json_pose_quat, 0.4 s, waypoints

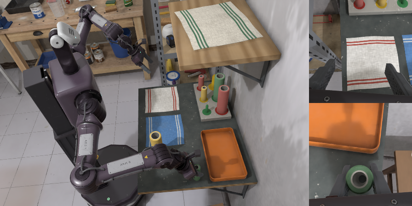R 415 -556 72, 56 -8 -83, -14 -99 0, 32. L 463 83 224, 49 -28 -83, -50 -86 0, 85. Base. Camera 125 -1017 1114, 20 66 -72, 91 -40 -12
{"right": {"position": [0.415, -0.556, 0.072], "rotation": [0.022, 0.953, -0.068, 0.293], "gripper": 0.032}, "left": {"position": [0.463, 0.083, 0.224], "rotation": [0.075, 0.923, -0.249, 0.283], "gripper": 0.085}, "base": [0.000, 0.000, 0.000]}

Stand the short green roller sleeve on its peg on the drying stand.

{"right": {"position": [0.432, -0.545, 0.147], "rotation": [0.018, 0.954, -0.061, 0.292], "gripper": 0.026}}
